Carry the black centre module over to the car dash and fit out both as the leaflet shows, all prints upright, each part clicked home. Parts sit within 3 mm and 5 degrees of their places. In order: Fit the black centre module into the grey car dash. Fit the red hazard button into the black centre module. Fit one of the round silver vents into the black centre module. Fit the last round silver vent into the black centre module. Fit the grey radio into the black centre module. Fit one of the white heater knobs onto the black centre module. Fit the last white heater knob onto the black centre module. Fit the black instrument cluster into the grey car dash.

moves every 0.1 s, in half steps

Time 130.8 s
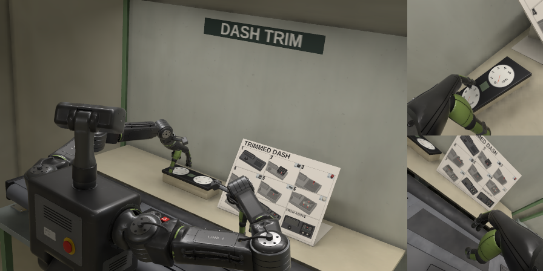C519 R556694581500600500561500579046t515516624i524577626m507577625r490540566l479539559e551650484 L495699717501600501439501421096t515512623i524394624m507394626r490460566l478461559e412648653

B539477500
B528483500
B516490499
hold
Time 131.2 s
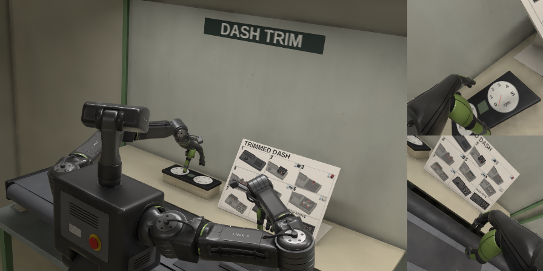C519 R567693585500600500561500579046t515516624i524577626m507577625r490540566l479539559e565650489 L507699721500600501439501421096t515512623i524394624m507394626r490460566l478461559e425648659

hold
hold
hold
hold
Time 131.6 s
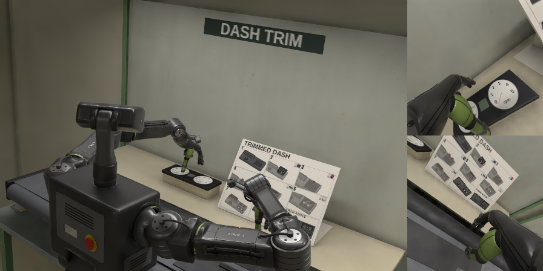C519 R566693584500600500561500579046t515516624i524577626m507577625r490540566l479539559e565650489 L505699720501600501439502421096t515512623i524394624m507394626r490460566l478461559e426648659

hold
hold
hold
hold
